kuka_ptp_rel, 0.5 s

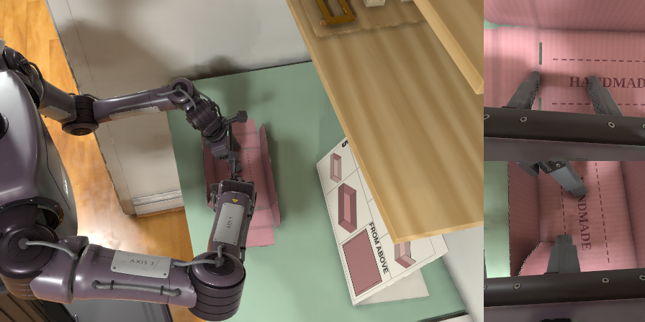R joints 83 29 -114 92 -28 1 -104, 507 28 37, 16 57 -81, 96 -27 0, 0. L joints 19 17 -16 89 -60 -64 -120, 568 141 17, 41 -13 -90, -31 -95 0, 64. Torso joints 759. Base. Camera 260 -675 1215, 21 54 -81, 93 -36 1

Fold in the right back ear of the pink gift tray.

R: PTP_REL {A1 3.70, A2 6.61, A3 2.22, A4 -6.72, A5 -1.50, A6 9.53, A7 -1.59}
L: PTP_REL {A1 -0.03, A2 0.01, A3 0.04, A4 0.05, A5 -0.04, A6 0.00, A7 0.02}
L: GRIP(65.0)
